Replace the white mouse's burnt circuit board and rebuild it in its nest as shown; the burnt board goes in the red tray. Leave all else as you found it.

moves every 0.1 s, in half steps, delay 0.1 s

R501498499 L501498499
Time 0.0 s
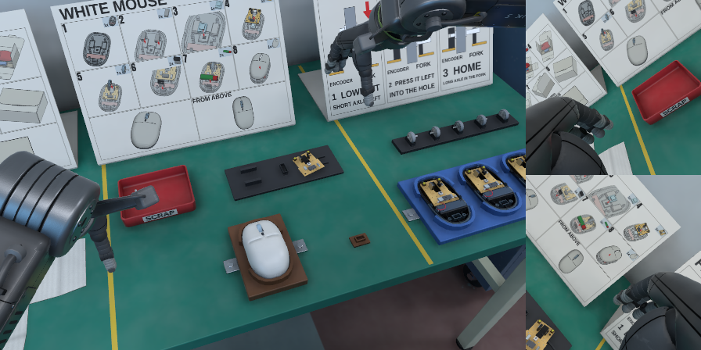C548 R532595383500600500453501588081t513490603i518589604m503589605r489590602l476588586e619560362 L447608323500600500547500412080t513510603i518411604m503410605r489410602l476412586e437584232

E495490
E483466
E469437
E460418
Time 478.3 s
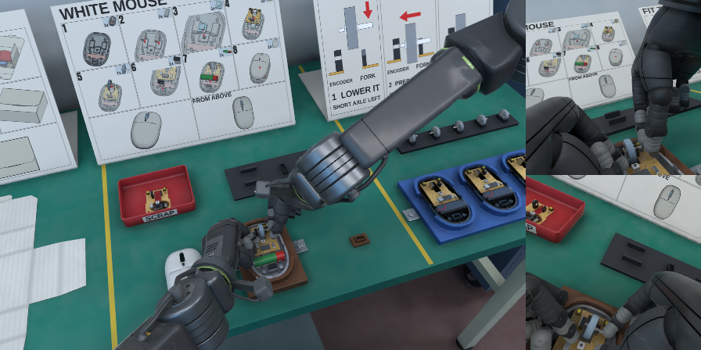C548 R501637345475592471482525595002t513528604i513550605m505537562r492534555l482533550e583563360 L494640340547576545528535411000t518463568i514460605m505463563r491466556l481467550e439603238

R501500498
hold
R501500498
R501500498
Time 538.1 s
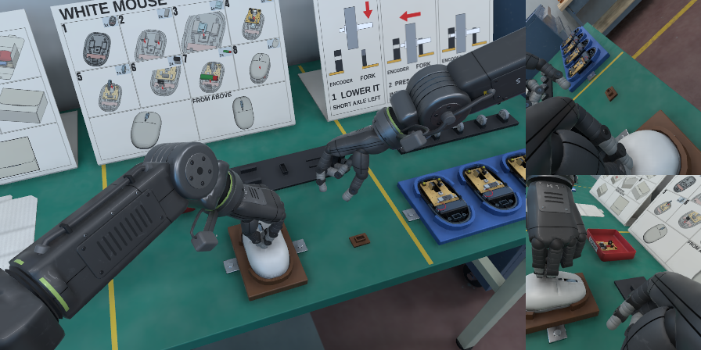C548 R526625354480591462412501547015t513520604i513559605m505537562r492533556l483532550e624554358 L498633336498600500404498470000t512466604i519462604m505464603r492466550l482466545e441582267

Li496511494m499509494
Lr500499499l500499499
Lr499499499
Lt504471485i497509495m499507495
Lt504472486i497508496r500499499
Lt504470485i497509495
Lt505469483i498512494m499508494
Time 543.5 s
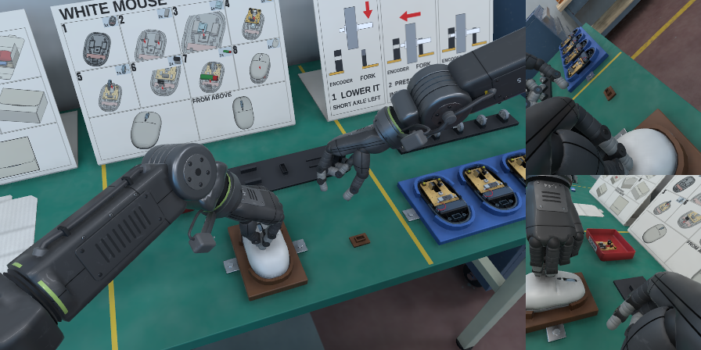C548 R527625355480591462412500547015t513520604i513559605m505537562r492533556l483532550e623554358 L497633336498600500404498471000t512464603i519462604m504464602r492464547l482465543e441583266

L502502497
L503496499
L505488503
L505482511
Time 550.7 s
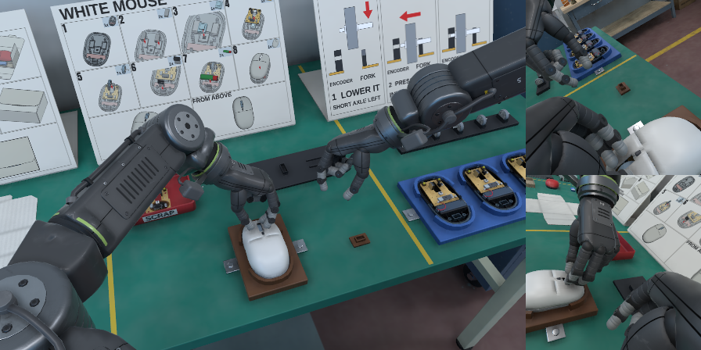C548 R527625355480591462412500547015t513520604i513559605m505537562r492533556l483532550e624554358 L495635346508596474404500471010t513472604i520447605m505450605r492466551l482466546e449586282

L496506495t499502500i500501500m500498500r500501504l500501503
L499498497500500500500r500501503
Li500501501r500500502
hold
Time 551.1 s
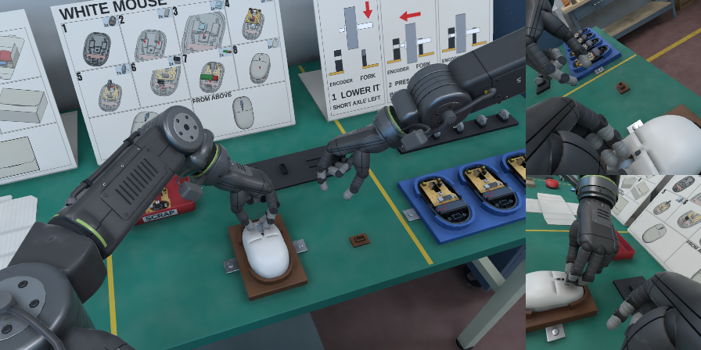C548 R527625355480591462412500547015t513520604i513559605m505537562r492533556l483532550e624554358 L495635346508596474404500471011t513472604i520447605m505449605r492466555l482467549e449586282

hold
hold
L502498497t500501500i500500499m500499500
L502494497t500507500i500493499m500493500
L502488497t500512500i500486499m500488500
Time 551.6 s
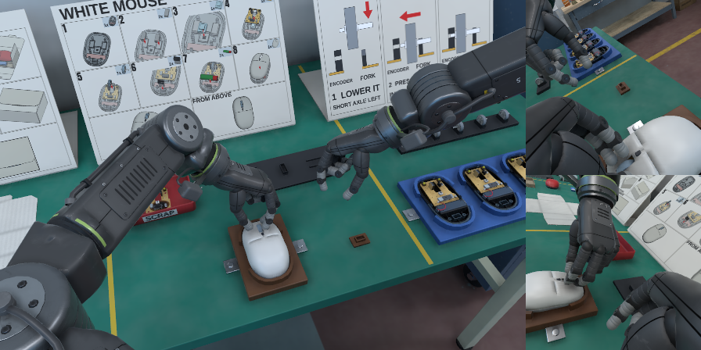C548 R527625355480591462412500547015t513520604i513559605m505537562r492533556l483532550e624554358 L495635346508596474404500471013t512473604i520449606m505448605r492466555l482467550e449586282

L502486497502500501500t500516500i500483500m500484500
L506490492506500502500t500518500i500483500m500483500
L507496486512500504500t500518500i500483500m500483500
L508498481515500506500t500514500i500488500m500487500
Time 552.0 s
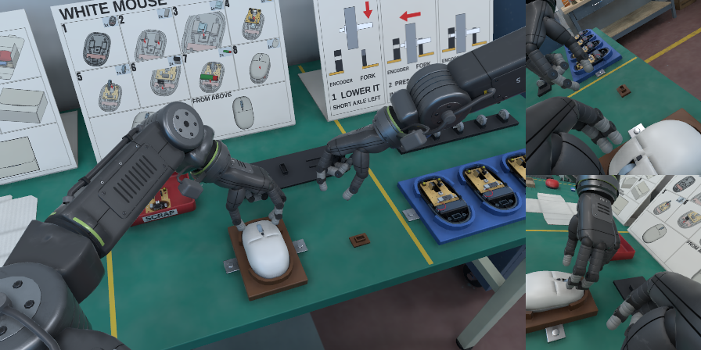C548 R527625355480591462412501547015t513520604i513559605m505537562r492533556l483532550e624554358 L495633346508597475404500471046t512490604i520431605m505431605r492466555l482467550e448585281

L509498477517500507500i500493500
L509498477517500507500i500497500
L509500477517500504500
L507504476517500504500
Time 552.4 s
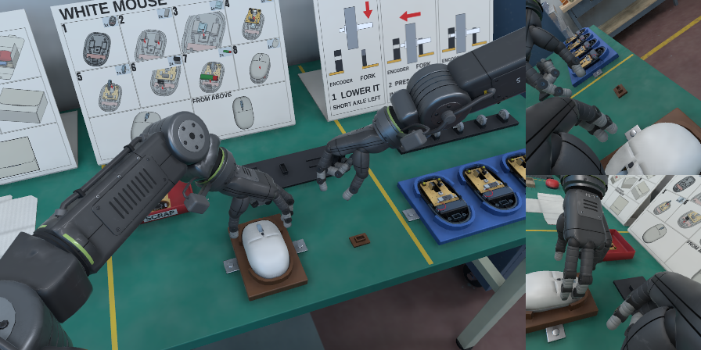C548 R527625355480591462412501547015t513520604i513559605m505537562r492533556l483532550e624554358 L497633343504599484404499471073t512504604i520418605m506418605r492466555l482467550e445585276

L507510476517500504500
L507516476517500507500
L507518476517500507500
L508516481e491498482
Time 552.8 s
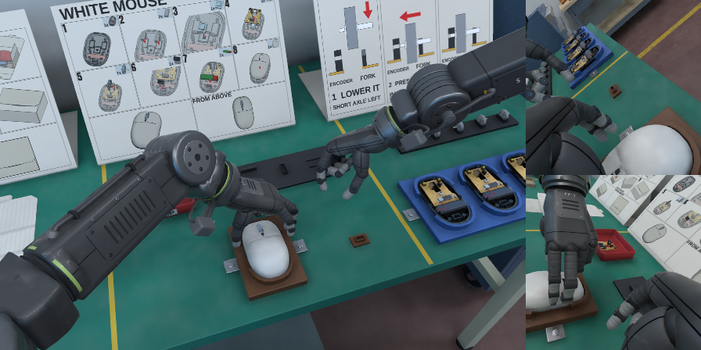C548 R527625355480591462412501547015t513520604i513559605m505537562r492533556l483532550e624554358 L498635339501600494404499471073t512504604i520417605m506418605r492466555l482467550e443585271

L505514489
L503512495
L502512497
L502512497
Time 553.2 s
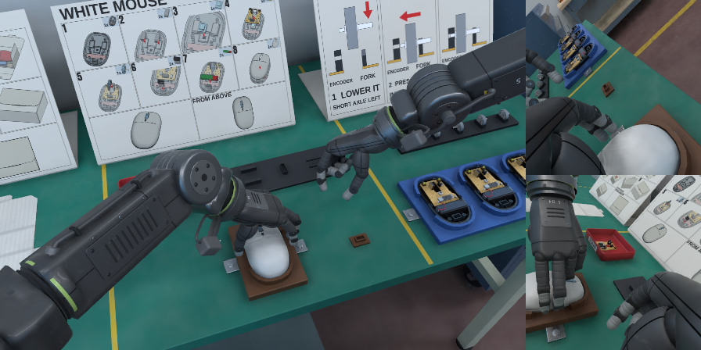C548 R527625355480591462412501547015t513520604i513559605m505537562r492533556l483532550e624555358 L499638337499600500404499471073t512504604i520417605m506418605r492466555l482467550e442585268

L501512496
hold
L501504498
hold
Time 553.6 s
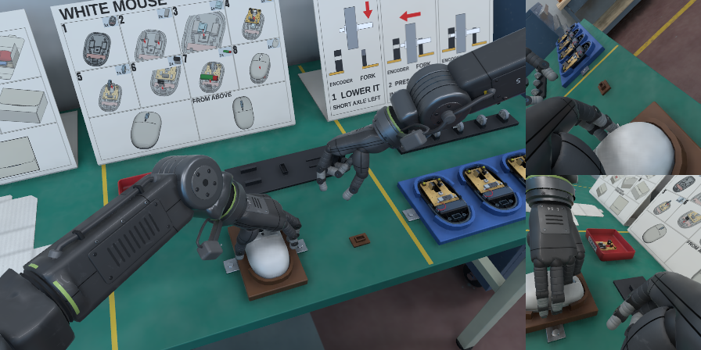C548 R527625355480591462412501547015t513520604i513559605m505537562r492533556l483532550e624555358 L499640337499600499404499471073t512504604i520417605m506418605r492466555l482467550e442586268

L501500498
hold
Lt500497500i500503500m500503500
Lt500491500i500509500m500509500
Lt500490500i500510500m500506500
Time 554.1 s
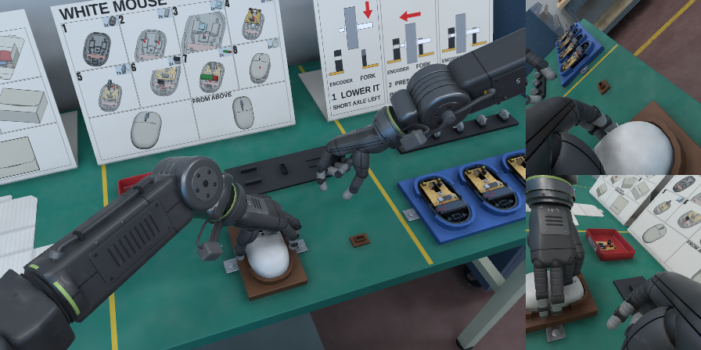C548 R527625355480591462412501547015t513520604i513559605m505537562r492533556l483532550e624555358 L499640337499600499404499471070t512502605i520420605m506420605r492466555l482467550e442586268

Lt500496500i500505500m500505500
Li500501500m500501500
Lt500494500i500503500m500504500r500500499l500500499
Lt501488500i500505500m500505500r500500497l500500498
Ll501500498
Lt501488500i499507500m500507499l501499498
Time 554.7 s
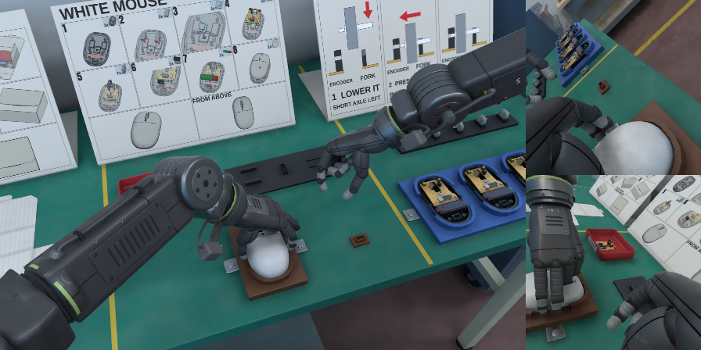C548 R527625355480591462412501547015t513520604i513559605m505537562r492533556l483532550e624555358 L499640337499600499404499471059t512496604i520425605m506424605r492466553l482467548e442586268

Lr500500498l501499498
Lr500500498l500500498
Lr500500498l500500498
hold
Lr500500498l500500498
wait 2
L501498498r500499499l500499499
L501496498
L501494498
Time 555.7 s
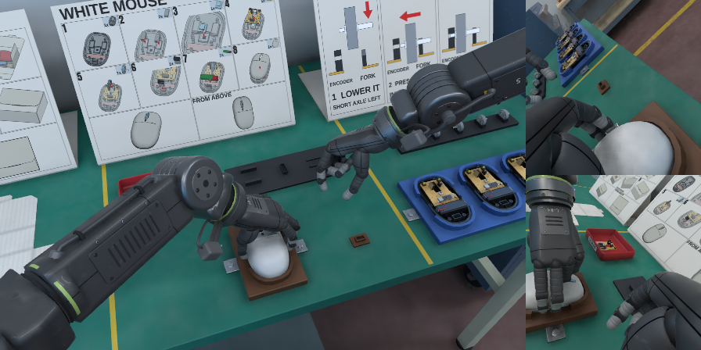C548 R527625355480591462412501547015t513520604i513559605m505537562r492533556l483532550e624555358 L499640337499600499404499471059t513496604i520425605m506425605r492466549l482467544e442586268

hold
L501494498t500488500r499499499l500499499
L501494498
hold
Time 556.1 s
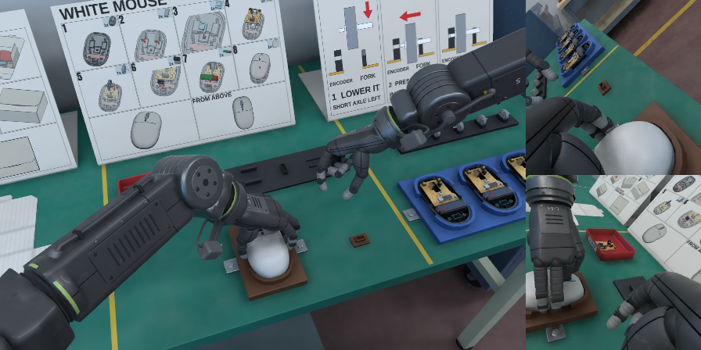C548 R527625355480591462412501547015t513520604i513559605m505537562r492533556l483532550e624555358 L499639337499600499404499471059t513496604i520425605m506425605r492465548l482466543e442586268

hold
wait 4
L501500498
L500502500
hold
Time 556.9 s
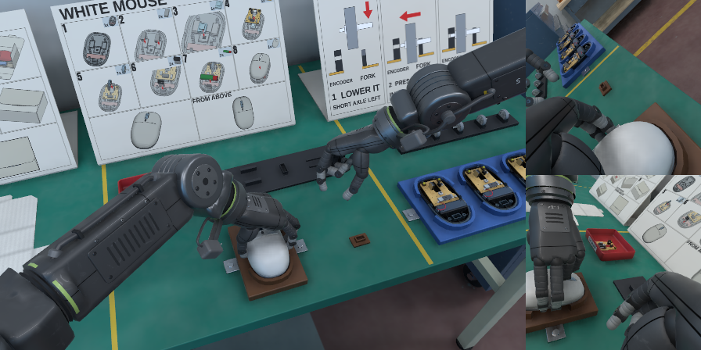C548 R527625355480591462412501547015t513520604i513559605m505537562r492533556l483532550e624555358 L499639337499600499404499471059t512496604i520425605m506425605r491464547l482465542e442585268

L500502500
hold
L500502500
hold
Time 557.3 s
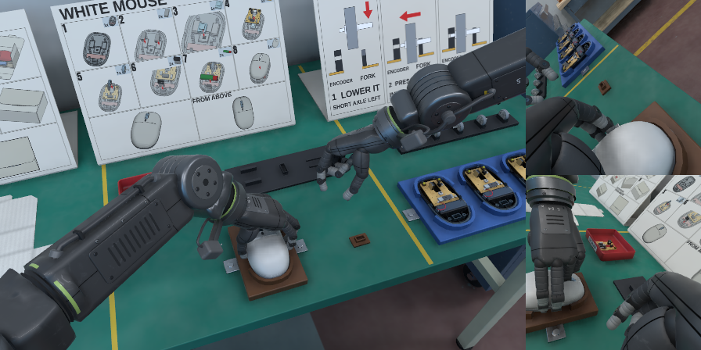C548 R527625355480591462412500547015t513520604i513559605m505537562r492533556l483532550e624555358 L499640337499600499404499471059t513496604i520425605m506425605r491464547l482465542e442586268

hold
hold
Rt500494500i500506500 Lt500494500i500503500m500503500
Rt500488500i500512500 Lt499500500i500500501m500501500
Rt500484500i500516500 L501500498t500501500i500499500m500499500
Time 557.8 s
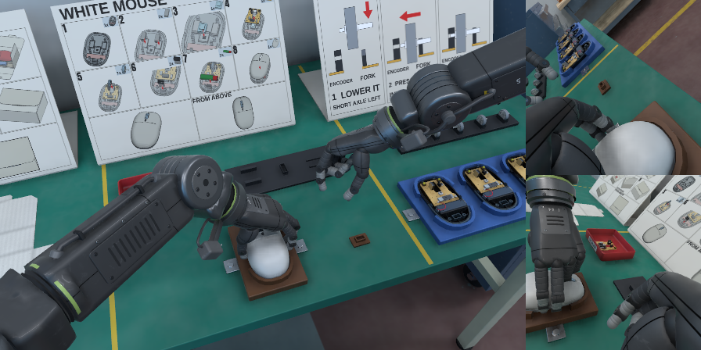C548 R527625355480591462412500547020t513517604i513562605m505537562r492533556l483532550e624555358 L499640337499600499404499471059t513497604i520425605m506425605r491464547l482465542e442586268

Rt500482500i500517500 L501500498t500502500i500499500m500498500
Rt500484500i500514500 Lt500502500i500498500m500498500
Rt500485499i500513499 Lt500503500i500497500m500497500
Lt500508500i500492500m500492500r500500502l500501503
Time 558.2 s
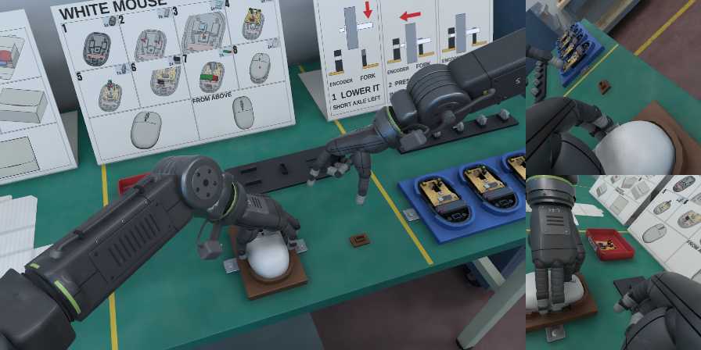C548 R527625355480591462412501547052t512496605i513584605m505537562r492533556l483532550e624555358 L499640337499600499404499471064t513499604i520422605m506422605r491464547l482465542e442586268

Lt500511499i499492500m499488500r500501503
Lr501502504l500502505
Li500496499r500501505l500500503
Lm500499500r500500503l500500502
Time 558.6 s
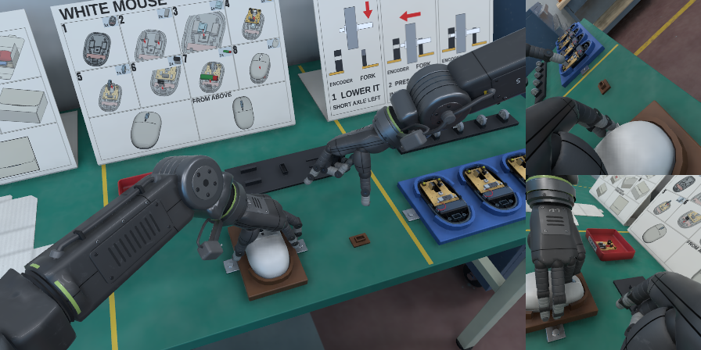C548 R527625355480591462412501547060t513490603i513587604m505537562r492533556l483532550e624555358 L499640337499600499404499471080t513510603i520413605m505411605r492466551l482467547e442586268

Lr500500503l501500501
Ll500500501
Ll500500501
Lr500500501l500500501
Ll501501502
Ll501501501
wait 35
R504494498 L501492498
R507488500 L499478497
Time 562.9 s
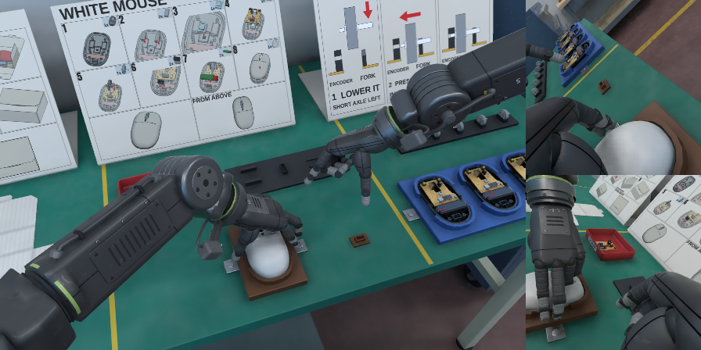C548 R527625355480591462412501547060t513489603i513587604m505537562r492533556l483532550e624555358 L499640337499600499404499471080t513511603i520412605m505410605r492466555l482467550e442586268

R512480501 L499466497
R514478500e526516501 L498458499
R514476500 L497456501
R516476501e529522500 L494454501
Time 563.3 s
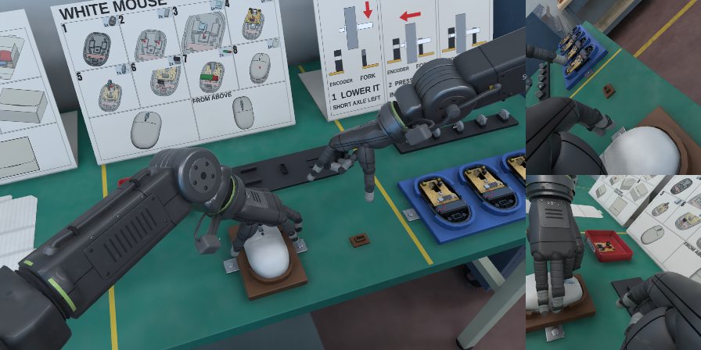C548 R528623355480591462412500547060t513489603i513587604m505537562r492533556l483532550e627555357 L499635337499600499404499471080t513511603i520412605m505410605r492466555l482467550e442584268

R515476503 L485456504
R515476503e527522497 L470456511
R515476503 L458460515
R515476503 L451460518
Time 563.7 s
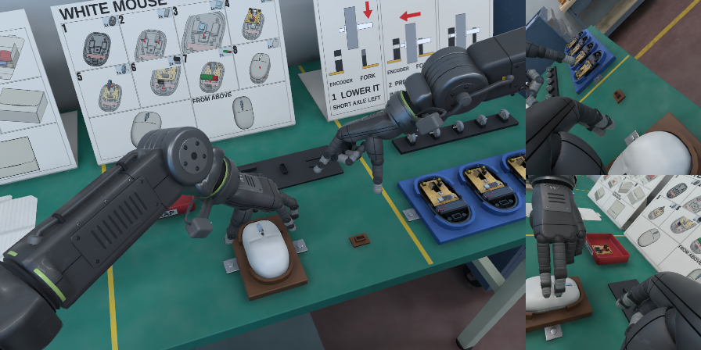C548 R531619356480591463412500547060t513489603i513587604m505537562r492533556l483532550e632558357 L496628338499600499404499471080t513511603i520412605m505410605r492466555l482467550e441581267

R512480501 L451460518e502482501
R507488500 L451462518
L450464516
L450464516
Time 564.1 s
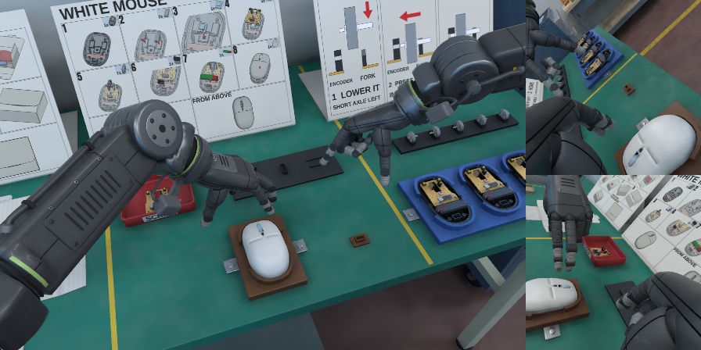C548 R533616357480591462412500547060t513489603i513587604m505537562r492533556l483532550e635559356 L488621341499600499404499471080t513511603i520412605m505410605r492466555l482467550e442579267

R501498498 L458470512
hold
L490492500
L498496499
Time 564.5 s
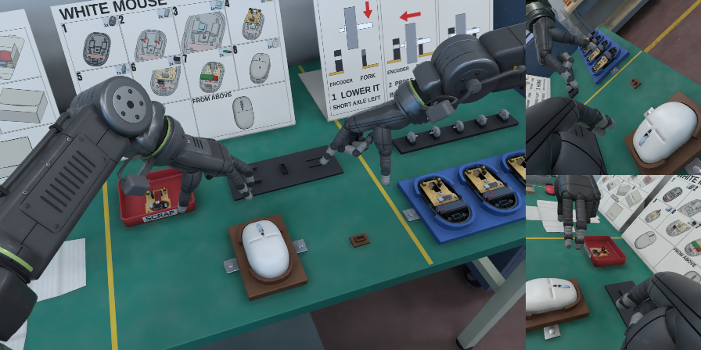C548 R533615357480591462412501547060t513489603i513587604m505537562r492533556l483532550e635559356 L480616344499600499404499471080t513511603i520412605m505410605r492466555l482467550e442577268

hold
hold
hold
hold
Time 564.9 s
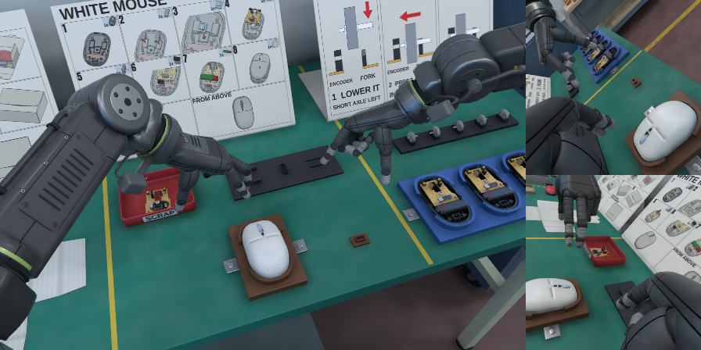C548 R533615357480591462412501547060t513489603i513587604m505537562r492533556l483532550e635559356 L480616344499600499404499471080t513511603i520412605m505410605r492466555l482467550e442577268

hold
hold
hold
hold
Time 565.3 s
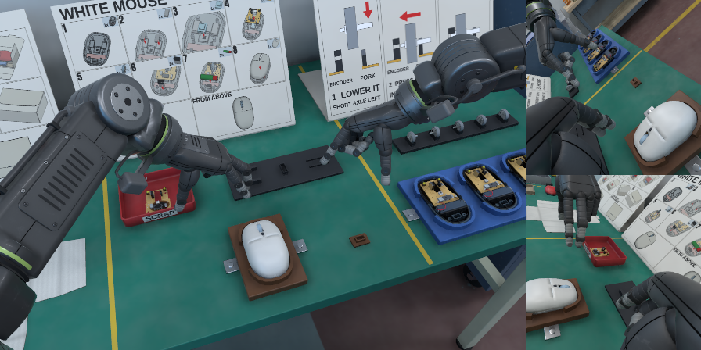C548 R533615357480591462412501547060t513489603i513587604m505537562r492533556l483532550e635559356 L480616344499600499404499471080t513511603i520412605m505410605r492466555l482467550e442577268

hold
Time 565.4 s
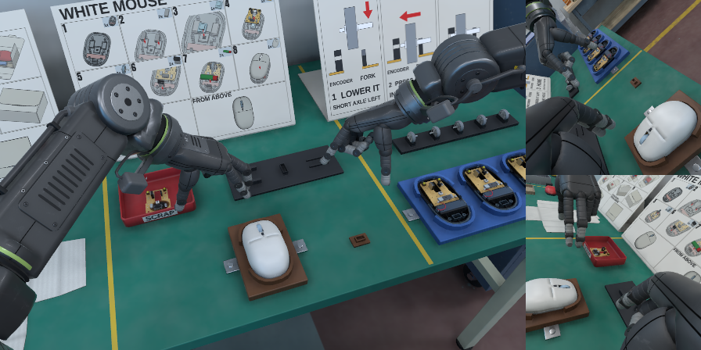C548 R533615357480591462412501547060t513489603i513587604m505537562r492533556l483532550e635559356 L480616344499600499404499471080t513511603i520412605m505410605r492466555l482467550e442577268

hold
hold
hold
hold
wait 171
done
